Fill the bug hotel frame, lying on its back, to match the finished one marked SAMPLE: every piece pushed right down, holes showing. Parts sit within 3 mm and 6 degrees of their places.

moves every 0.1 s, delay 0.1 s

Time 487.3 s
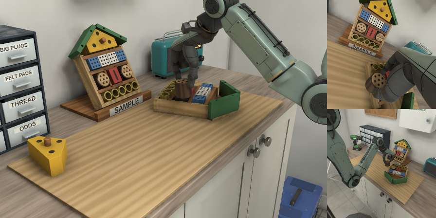C524 R517583496500600499447501585027t519524649i519586650m508554576r487551568e595574434

R509500551501503500500
R509501550501503500500
R509501550502503500500
R508505543
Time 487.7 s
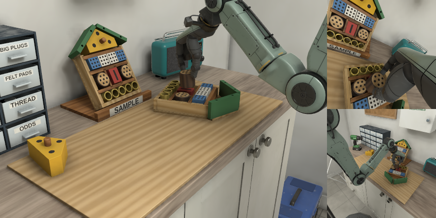C524 R520583519500600499450501587027t519524649i519586650m508554576r487551568e590572444

R506512534501502500500
R504516521
R501516508
R499512500
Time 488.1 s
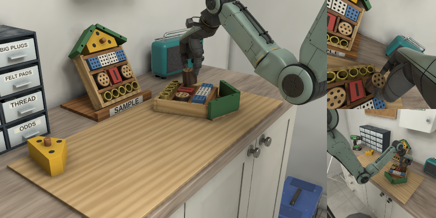C524 R523589535501600499452501588027t519524649i519586650m508554576r487551568e588570450

R499505499
hold
R500500500
R500500500500500501500
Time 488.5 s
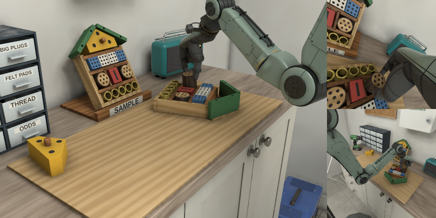C524 R523591534500600500452500588027t519524649i519586650m508554576r487551568e589571449

R501500500500501503500
R504500501500503507500
R504500501500503506500
hold
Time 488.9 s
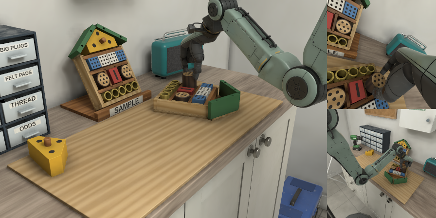C524 R523591535494600500455497589027t519524649i519586650m508554576r487551568e591571447

R500501501
R499504500
R499505500
R500505500
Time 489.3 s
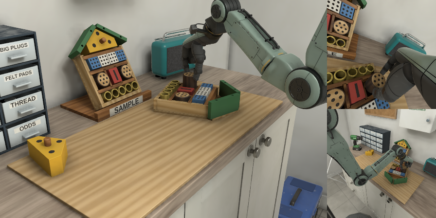C524 R524592535493600500455497589027t519524649i519586650m508554576r487551568e591572447

R501506500
R501506500
R500505500500500501500
R500505499
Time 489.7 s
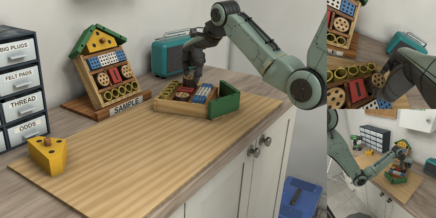C524 R524594535493600500455497589027t519524649i519586650m508554576r487551568e592572446

R500506499
R500505500
R500505500
R500506500
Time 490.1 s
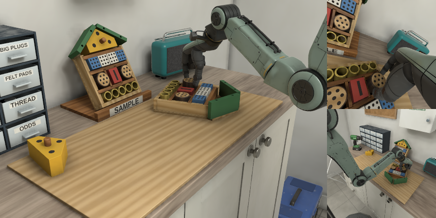C524 R524597535492600500455497589027t519524649i519586650m508554576r487551568e593572445

R500506500
R500505500
R500504500
hold
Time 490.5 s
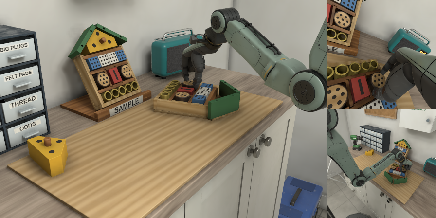C524 R524600535492600500455497589027t519524649i519586650m508554576r487551568e593572445

hold
Rt501513498i502488498
Rt500504500i500496500
Rt500499500i500501500
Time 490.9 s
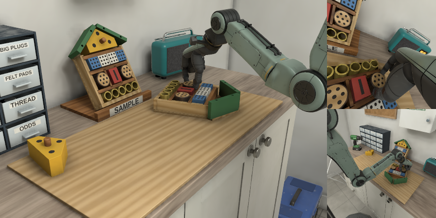C524 R524600535492600500455497589027t519524649i519586650m508554576r487551568e593572444

hold
Rt500499500
Rt500499500i500501500
Rt500496500i500503500
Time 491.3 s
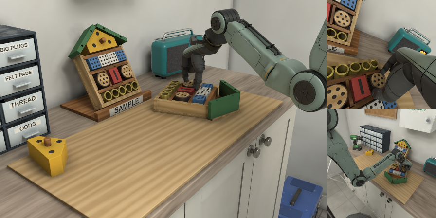C524 R524600535492600500455497589029t519523649i519589650m508554576r487551568e593572444

Rt500495500i500505500m500499504r500499504
Rt500495500m500499508r500499506
Ri500502500m500498509r500499506
R500498500t500503500i500497500m500500509r500498508
